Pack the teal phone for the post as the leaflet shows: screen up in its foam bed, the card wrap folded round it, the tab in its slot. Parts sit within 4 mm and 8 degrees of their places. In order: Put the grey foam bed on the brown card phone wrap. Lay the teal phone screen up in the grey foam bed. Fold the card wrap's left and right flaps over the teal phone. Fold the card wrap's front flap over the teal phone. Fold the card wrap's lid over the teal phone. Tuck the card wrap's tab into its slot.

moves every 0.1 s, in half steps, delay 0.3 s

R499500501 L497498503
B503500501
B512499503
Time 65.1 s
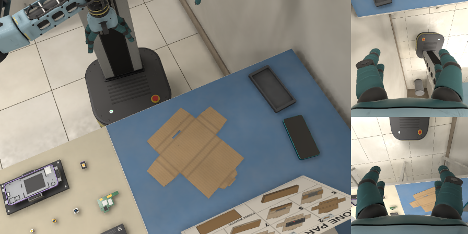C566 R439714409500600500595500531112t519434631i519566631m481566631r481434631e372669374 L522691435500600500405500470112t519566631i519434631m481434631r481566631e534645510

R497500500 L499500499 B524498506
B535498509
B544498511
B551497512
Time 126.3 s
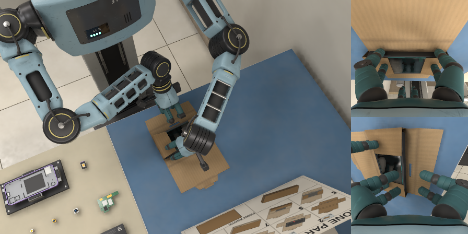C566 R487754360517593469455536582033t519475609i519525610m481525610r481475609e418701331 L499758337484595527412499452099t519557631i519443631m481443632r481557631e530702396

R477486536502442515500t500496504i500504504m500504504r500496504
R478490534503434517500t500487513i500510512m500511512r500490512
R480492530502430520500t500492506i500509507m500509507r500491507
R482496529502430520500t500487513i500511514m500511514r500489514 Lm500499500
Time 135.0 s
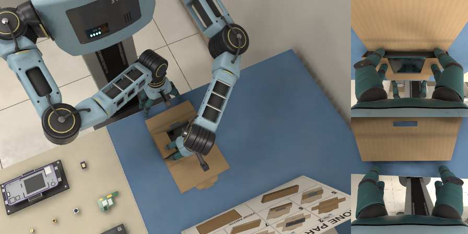C566 R477760377503600495412501453112t519434631i519566631m481566631r481434631e420693328 L499758338484595528412499452099t519557631i519443631m481443631r481557631e529702395

hold
R501500495506500503500
R506502490510500506500
R508504486
R505502485
R505496488495500496500
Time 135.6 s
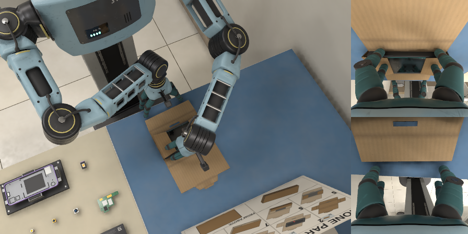C566 R477760377503600496412501453112t519434631i519566631m481566631r481434631e420693328 L499758338484595528412499452099t519557631i519443631m481443631r481558631e529702395

R503490494486500492500
R503486494480500489500
R504486491477500488500
R507484484477500488500t501501500
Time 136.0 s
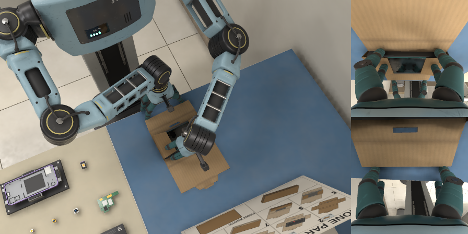C566 R478761375501600500412501453112t518434631i519566631m481566631r481434631e419693328 L499758338484595528412499452099t519557631i519443631m481443631r481558631e529702395

R510482478477500488500
R518480467476500486500
R522482455474500487500i500499501
R526486448471500486500
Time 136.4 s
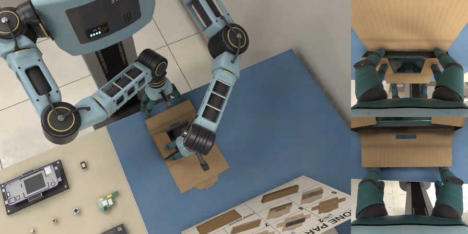C566 R479758374508599487412501453112t518433631i519566631m481566631r481434631e421690328 L499758338484595527412499452099t519557631i519443631m481443631r481558631e529702395

R528490445470500485500
R527498450473500485500
R522508455480500489500
R518518464483500491500i500498501
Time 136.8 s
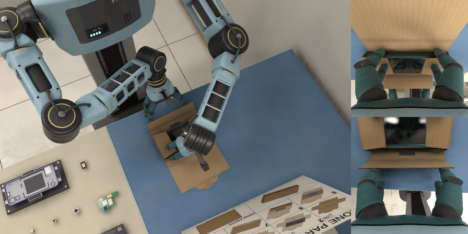C566 R482755367515595473412501453112t518434631i519567631m481566631r481434631e422687328 L499758337484595527412499452099t519557631i519443631m481443631r481558631e529702395

R513526474486500492500 Lm500504501
R507528484490500494500
R502528492i500497501
R501520497499500498500
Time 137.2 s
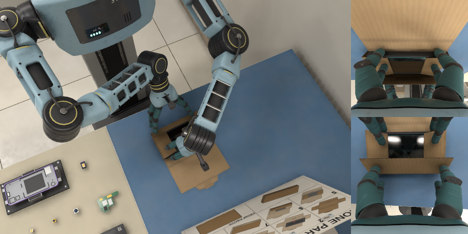C566 R487755359522589460412500453112t519434631i519567631m481566631r481434631e424685328 L499758337484595527412499452099t519557631i519443631m481443631r481558631e529702395

Lm500504502
Ri500496501
Rt499501500i500495501
Lr500496501
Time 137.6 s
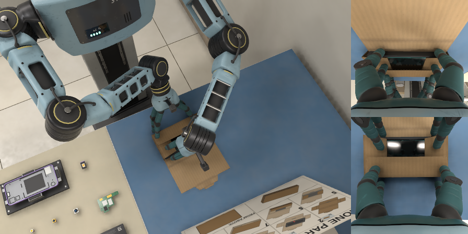C566 R488758356524586455412500453112t520434631i519568631m481566631r481434631e425686329 L499758338484595527412499452099t519557631i519443631m481443631r481558631e529702395

Rt498501501
Ri500494502 L508498498t500498500i500503501m500504501r500495501
L520476491497498499500t500493501i500510502m500511502r500488502
Ri500494503 L544458479487490505500t500485502i500524502m500523502r500475502
L568446470470478513500t500473500i500541497m500540497r500460497
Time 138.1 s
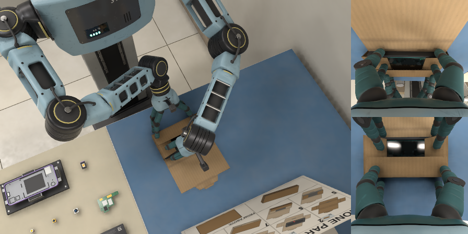C566 R488758356524586455412500453112t519433630i519568630m481566631r481434631e425686329 L498758337484595528412499452099t519557631i519443631m481442632r481557631e529702395

Rt498502501 L585452467456466521500t500475498i500538494m500538494r500463494
Ri500493503 L590462469449460525500t500468491i500542483m500542483r500459483
L589474470448456526500t500503499i500490499m500490499r500511500
L585482472446456526500t500504501i500484503m500484503r500517504
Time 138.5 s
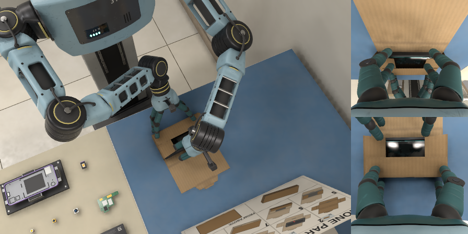C566 R488758356524586455412500453112t519433631i519567630m481566631r481434631e425686329 L504752334480596520415493448062t519542633i519464634m481463634r481535633e533700398

Rt498502500i500492503 L584490470446456527500t500506503i500482506m500483506r500518506
L586498469446456527500
L583506468451460524500
Ri500491504 L577516469458466520500
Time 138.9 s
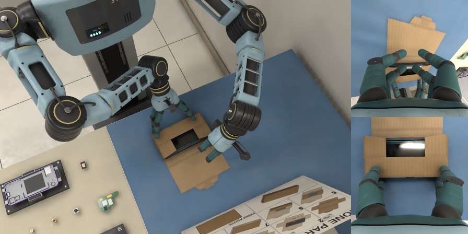C566 R488758356524586455411501453112t519434631i519568630m481566631r481434631e424686329 L519747328466593484433464435031t519528630i519481629m481480629r481519629e544702412

L559524475469474514500
Ri500490504 L537532481
L516528488490492503500
Ri500489504
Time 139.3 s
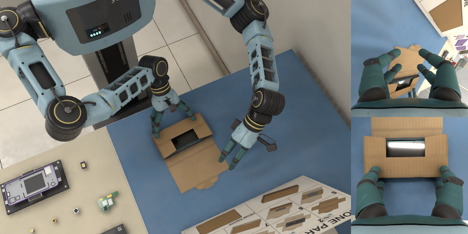C566 R488758356524586455411500454112t518434631i519568630m481566631r481434631e425686329 L534747322461578450455437437034t519525631i519475631m481475631r481525631e547706425

hold
L497502499
Ri500489503
Rt499503501i500488503
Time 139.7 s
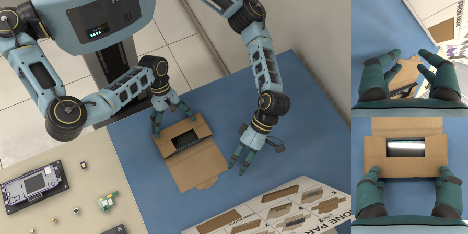C566 R488758356524586455411500454112t518434631i519568631m481566631r481434631e425686329 L539751319462572442462430439034t519525631i519475631m481475631r481525631e546709426

hold
Rt499503502i500488504
L500500500
Ri500487504
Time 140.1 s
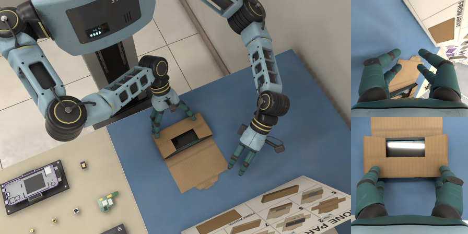C566 R488758356524586455411500454112t519433630i519567630m481566631r481434631e425686329 L538751319462571441462430439034t519525631i519475631m481475631r481525631e546709426

hold
Ri500487504
hold
Rt498504501i500487505
Ri500486505
L499500498e494508497
Le480524493
Le463544489
Ri500485505 Le449554483
